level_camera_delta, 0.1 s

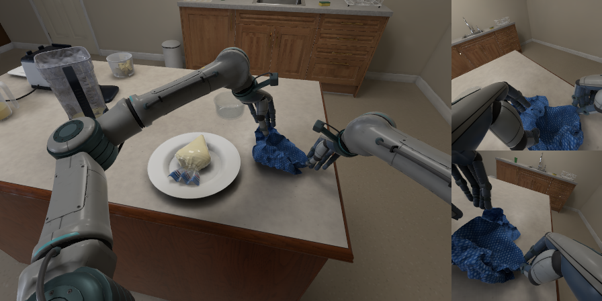R 238 476 466, -38 93 0, 36 14 92, 0, tips 17 49 120, 21 62 123, 4 46 122, -12 49 120, -28 52 107. L 123 402 539, 28 92 -29, -41 -16 -90, 42, tips 15 -19 122, 21 -76 123, 4 -76 123, -12 -76 119, -27 -78 107. Camera 1419, 0 68 74, 100 0 0

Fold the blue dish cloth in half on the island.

R500500500500500500501t499503499i500496499r500501499l500500500 L492490530504487502501t500500500i500500500m500500500r500500500l499500500
